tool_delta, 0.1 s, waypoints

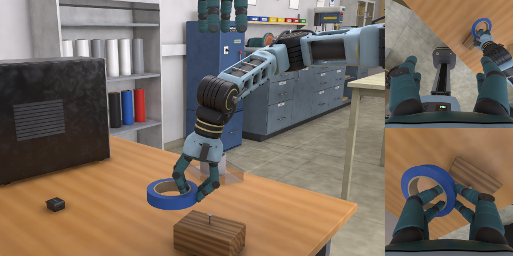R -1 340 770, -24 97 1, 97 24 -1, 15, tips 18 -14 130, 19 17 130, -19 16 130, -19 -15 131. L 41 -11 578, 0 100 0, -8 0 100, 112, tips 19 66 131, 19 -66 131, -19 -66 131, -19 66 131. Camera 480, 0 25 97, 100 0 0

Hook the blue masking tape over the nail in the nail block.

R498558484504499500486t500510496i500483493m500483493r500516493 L500500500500500500500
